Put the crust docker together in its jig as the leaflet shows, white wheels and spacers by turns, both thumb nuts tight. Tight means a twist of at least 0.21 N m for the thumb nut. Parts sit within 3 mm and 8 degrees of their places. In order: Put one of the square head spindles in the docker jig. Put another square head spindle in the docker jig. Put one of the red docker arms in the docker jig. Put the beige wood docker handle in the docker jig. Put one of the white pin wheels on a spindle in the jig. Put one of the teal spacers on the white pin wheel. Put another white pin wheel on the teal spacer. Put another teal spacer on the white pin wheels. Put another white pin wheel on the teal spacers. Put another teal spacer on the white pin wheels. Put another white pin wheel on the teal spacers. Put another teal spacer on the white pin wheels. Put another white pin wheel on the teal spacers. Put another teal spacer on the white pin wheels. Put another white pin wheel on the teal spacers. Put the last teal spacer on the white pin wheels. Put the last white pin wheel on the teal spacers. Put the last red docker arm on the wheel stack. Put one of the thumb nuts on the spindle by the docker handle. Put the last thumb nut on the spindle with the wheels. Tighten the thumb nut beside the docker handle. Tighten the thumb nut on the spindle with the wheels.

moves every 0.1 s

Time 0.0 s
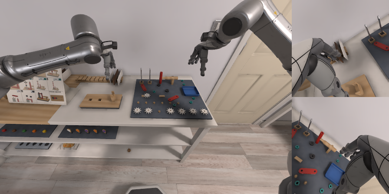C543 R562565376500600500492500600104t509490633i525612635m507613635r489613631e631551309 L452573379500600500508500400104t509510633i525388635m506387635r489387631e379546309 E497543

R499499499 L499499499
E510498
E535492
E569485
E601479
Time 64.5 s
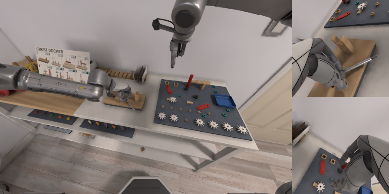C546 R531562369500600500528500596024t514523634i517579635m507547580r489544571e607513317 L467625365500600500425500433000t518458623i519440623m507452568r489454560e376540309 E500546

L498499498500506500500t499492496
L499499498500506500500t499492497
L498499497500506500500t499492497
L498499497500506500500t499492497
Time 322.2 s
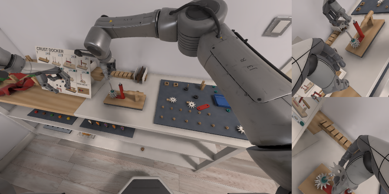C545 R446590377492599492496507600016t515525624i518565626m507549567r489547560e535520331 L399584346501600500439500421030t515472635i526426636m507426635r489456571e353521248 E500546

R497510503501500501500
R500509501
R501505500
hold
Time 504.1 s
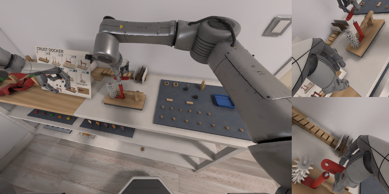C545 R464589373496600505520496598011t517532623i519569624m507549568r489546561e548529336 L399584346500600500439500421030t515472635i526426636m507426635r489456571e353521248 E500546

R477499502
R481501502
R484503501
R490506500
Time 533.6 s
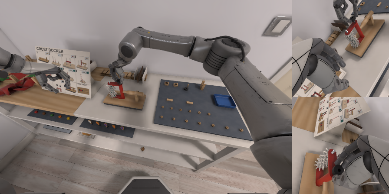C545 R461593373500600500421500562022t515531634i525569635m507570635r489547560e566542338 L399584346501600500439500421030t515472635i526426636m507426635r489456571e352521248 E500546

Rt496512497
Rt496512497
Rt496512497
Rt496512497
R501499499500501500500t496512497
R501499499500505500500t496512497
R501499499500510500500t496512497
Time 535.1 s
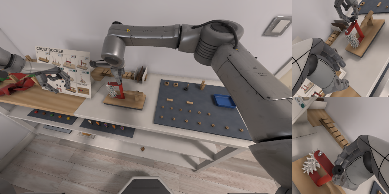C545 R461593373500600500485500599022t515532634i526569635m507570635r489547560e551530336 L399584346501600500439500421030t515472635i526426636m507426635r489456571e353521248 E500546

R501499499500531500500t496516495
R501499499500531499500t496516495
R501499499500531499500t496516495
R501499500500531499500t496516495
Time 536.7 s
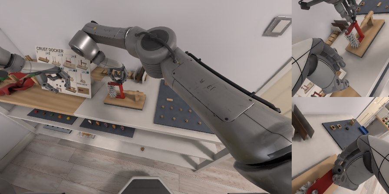C545 R461593374501600500597499524022t515532634i526569635m507570635r489547560e509533323 L399584346501600500439501421030t515472635i526426636m507426635r489456571e353521248 E500546

Rt496511497
Rt496511497
Rt497508498i499497499m500496499
Rt499502500i500499500m500499500
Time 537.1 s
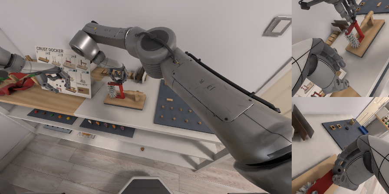C545 R461593374501600500597499524022t515531634i526569635m507570635r489547560e509533323 L399584346501600500439500421030t515472635i526426636m507426635r489456571e353521248 E500546

Rt500499500i500500501m500501500
Ri500501500
R501499498m500501500
Rt500499500i500501500m500501500
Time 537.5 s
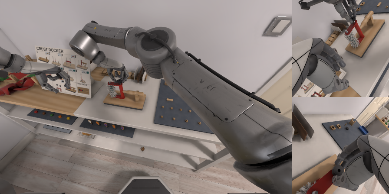C545 R461593374501600500597499524026t515529634i526570635m507571636r489547560e509533323 L399584346501600500439500421030t515472635i526426636m507426635r489456571e353521248 E500546

Rt499497500i500504500m500504500
Rt499492500i500508500m500508500r500498504
Rt499494500r500499505
Rm500504500r500499506
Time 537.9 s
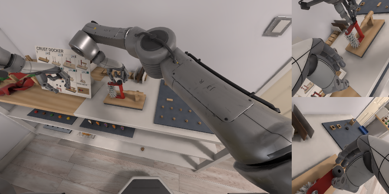C545 R461593374501600500597499524039t514523634i526577635m507578636r489545563e509533322 L399584346501600500439500421030t515472635i526426636m507426635r489456571e353521248 E500546

Rr500499506
Rr500499505
Rr500498504
R502499498
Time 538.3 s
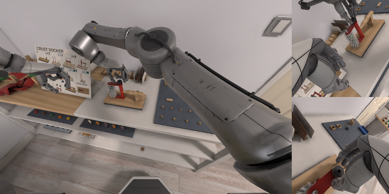C545 R461593374501600500597499524041t514522634i526579635m507579636r489544570e509533322 L399584346501600500439501421030t515472635i526426636m507426635r489456571e353521248 E500546

hold
R502498498r500500501
hold
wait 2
R501495498
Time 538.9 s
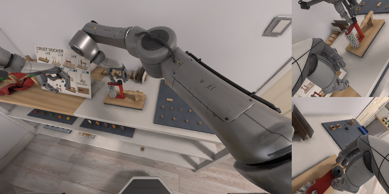C545 R461593374501600500597499524041t514522634i526579635m507579636r489543571e509533323 L399584346501600500439501421030t515472635i526426636m507426635r489456571e353521248 E500546

R501490498
R502481499
R504475499
R511477500500496500500
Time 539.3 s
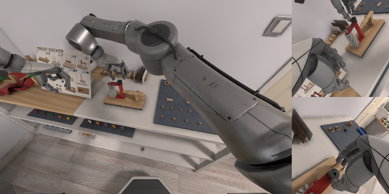C545 R462586374501600500597499524041t514522634i526579635m507579636r489543571e509529322 L399584346501600500439500421030t515472635i526426636m507426635r489456571e353521248 E500546

R520484502500491500500
R532493506500487500500e539474513
R541499508500484500500e546470511
R545502508500483500500
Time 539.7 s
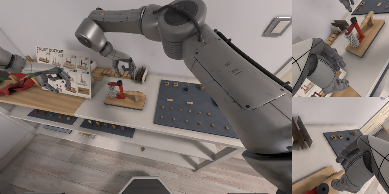C545 R473584377501600501591499541041t514522634i526579635m507579636r489543571e525519327 L399585346501600500439501421030t515472635i526426636m507426635r489456571e353521248 E500546

R544503507499482500500
R543502508499482500500
R543502508499482500500
R544502508500482500500
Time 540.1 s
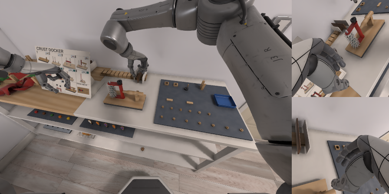C545 R491585381501600501577499563041t514522634i526579635m507579636r489543571e548512330 L399584346501600500439501421030t515472635i526426636m507426635r489456571e353521248 E500546

R544503507500482500500
R544503507499482500500
R543502508499482500500
R543502508500482500500
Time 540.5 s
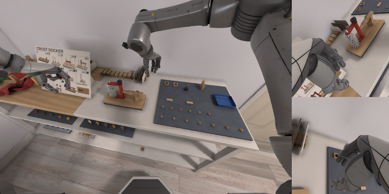C545 R508586385501600500558499582041t514522634i526579635m507579636r489543571e570510329 L399584346501600500439501421030t515472635i526426636m507426635r489456571e352521248 E500546

R543502507500482500500
R543502507500483500500
R543502508500483501500
R543502508500482501500
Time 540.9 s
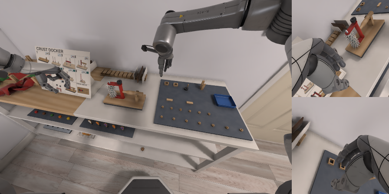C545 R526588388501600500535500594041t514522634i526579635m507579636r489543571e591511325 L399584346501600500439501421030t515472635i526426636m507426635r489456571e352521248 E500546

R543502508500482500500
R543503507500482500500
R542503507500482501500
R538504507500482501500
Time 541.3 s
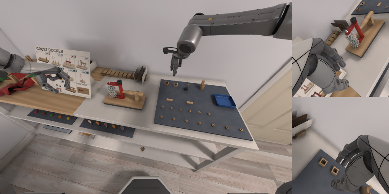C545 R543589392501600500508500600041t514522634i526579635m507579636r489543571e610515317 L399584346501600500439501421030t515472635i526426636m507426635r489456571e352521248 E500546

R534505506500482501500
R528507505500482500500
R525509504500483500500
R528516505500488501500
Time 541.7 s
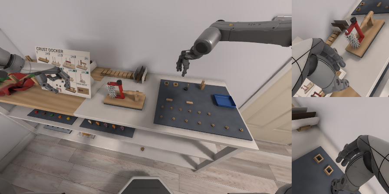C545 R555592395501600500482500598041t514522634i526579635m507579636r489543571e621522311 L398584346501600500439501421030t515472635i526426636m507426635r489456571e352521248 E500546

R533524505500493501500
R533533505
R528538505
R521539503e504519502
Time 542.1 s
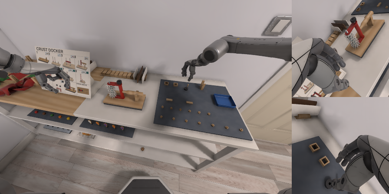C545 R567605398500600500476500597041t514522634i526579635m507579636r489543571e627531308 L398584346501600500439501421030t515472635i526426636m507426635r489456571e352521248 E500546

R514536502
R509530500
R506524500501500500500
R505516500
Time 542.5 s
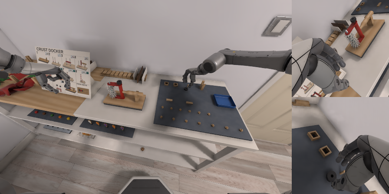C545 R572619399500600500476500597041t514522634i526579635m507579636r489543571e627537309 L398585346501600500439500421030t515472635i526426636m507426635r489456571e352521248 E500546

R503511499
R502505499
hold
R500499499
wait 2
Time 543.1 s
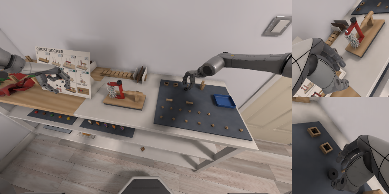C545 R573622399500600500476500597041t514522634i526579635m507579636r489543571e627539310 L398584346501600500439500421030t515472635i526426636m507426635r489456571e352521248 E500546

hold
R500499499
hold
hold
R500499499
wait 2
R500500499
R501502500
R501504500
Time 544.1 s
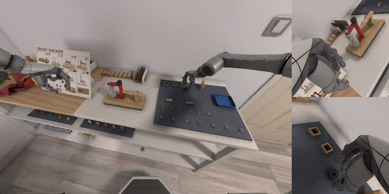C545 R573622399500600500476500597041t514522634i526579635m507579636r489543571e627539310 L398584346501600500439500421030t515472635i526426636m507426635r489456571e352521248 E500546

R501505500
R501506500
R501507500
R501507499
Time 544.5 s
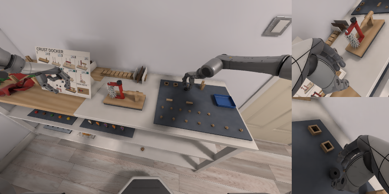C545 R573625400500600500476500597041t514522634i526579635m507579636r489543571e627541310 L398584346501600500439500421030t515472635i526426636m507426635r489456571e352521248 E500546

R500507499
R500506499
R500505499
R500504499
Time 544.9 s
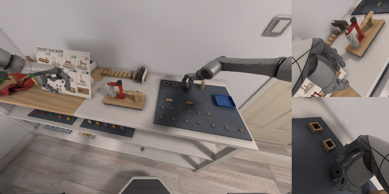C545 R573628400500600500476500597041t514522634i526579635m507579636r489543571e627542311 L398584346501600500439500421030t515472635i526426636m507426635r489456571e352521248 E500546

hold
R501500499
hold
hold
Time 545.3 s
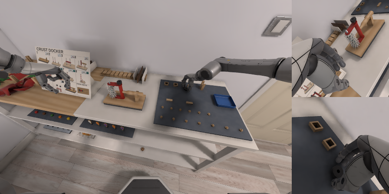C545 R573629400500600500476500597041t514522634i526579635m507579636r489543571e626543311 L398584346501600500439500421030t515472635i526426636m507426635r489456571e352521248 E500546

hold
Rt501504500i500497500m500496500
Rt501506500i500495500m500494500
hold
Rt501505500i500495500m500494500
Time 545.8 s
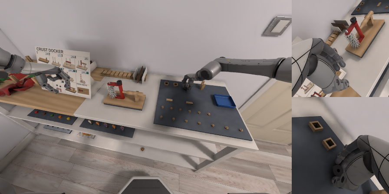C545 R573629400500600500476500597030t515528634i526574635m507574636r489543571e626543311 L398584346501600500439500421030t515472635i526426636m507426635r489456571e352521248 E500546

Rt501504500i500495500m500494500
Rt501504500i500495500m500494500
Rt500499500i500495500m500499499
Rt500504499i499499500m500498499
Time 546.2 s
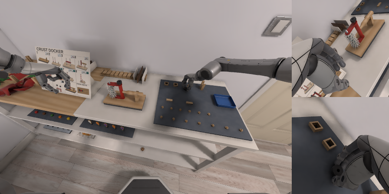C545 R573629400500600500476500597025t515528635i526569636m507570636r489543571e626543311 L398584346501600500439500421030t515472635i526426636m507426635r489456571e352521248 E500546

Rt501512497i499497499m500495498r500501497
Rt502517495i499495498m500493497r500500497
Rt501513497i499495498m500494498r500500497
Rt501512497i499493498m500493498r500500497
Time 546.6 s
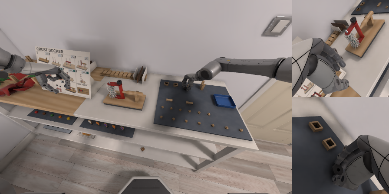C545 R573629400500600500476500597023t515531634i526570635m507569635r489544568e626543311 L398584346501600500439500421030t515472635i526426636m507426635r489456571e352521248 E500546

Rt501512497r500500497
Rt501513497r500500497
Rt501513497m499493497r500501497
Rt501513496r500501497
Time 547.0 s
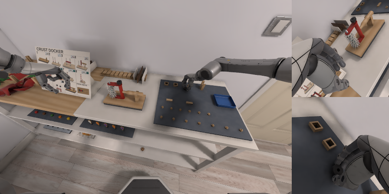C545 R573629400500600500476500597023t515531634i526570635m507569635r489544564e626543311 L398584346501600500439500421030t515472635i526426636m507426635r489456571e352521248 E500546

Rt501514496i499493498r500501497
Rt501515496r500501497
R500498499t501515496m500493497
R500496499t501515496i499492498r500501498
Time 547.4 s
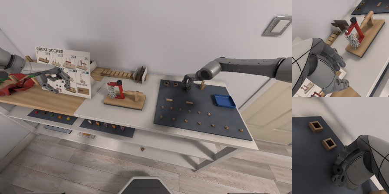C545 R573628400500600500476500597022t515531634i526570635m506569635r489545561e626543311 L398584346501600500439500421030t515472635i526426636m507426635r489456571e352521248 E500546

R500495499t501515496r500501499
R500494499t501516496
R500493499t501516496m500492498
R500492499t501516496
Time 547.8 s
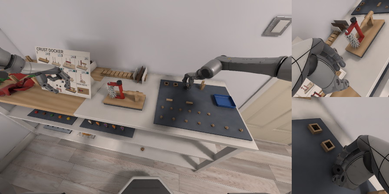C545 R573626400500600500476500597022t515531634i526570635m507569636r489546560e627542311 L398584346501600500439500421030t515472635i526426636m507426635r489456571e352521248 E500546

R501491498t501516495m500492497
R501492499t501516496
R501495499t501516496
Rt501516496
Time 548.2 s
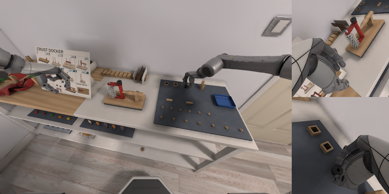C545 R573624400500600500476500597022t515531634i526570635m507568635r489546560e627541310 L398584346501600500439500421030t515472635i526426636m507426635r489456571e352521248 E500546

R500499499t501517495i498492498
Rt501517495
R499497499t501517495
R498494499t501517495i499491497
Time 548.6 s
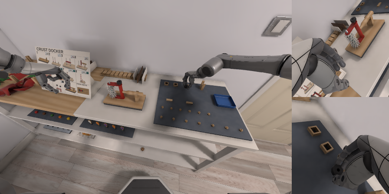C545 R572623400500600500476500597022t515531634i525570635m507569635r489546560e627540310 L398584346500600500439500421030t515472635i526426636m507426635r489456571e352521248 E500546

R496489498t501517495
R493483498t501517495
R490477497t501517495e495487502
R487471496t501517495
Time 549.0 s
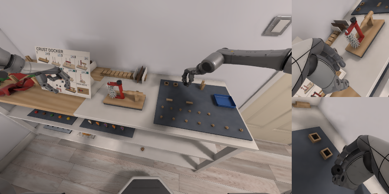C545 R569615399500600501476499597022t515531634i526569635m507568635r489546560e626536310 L398584346500600500439500421030t515472635i526426636m507426635r489456571e352521248 E500546

R482465495t500517495
R476461495t500517495
R470461494t500517495
R465464492t500517495
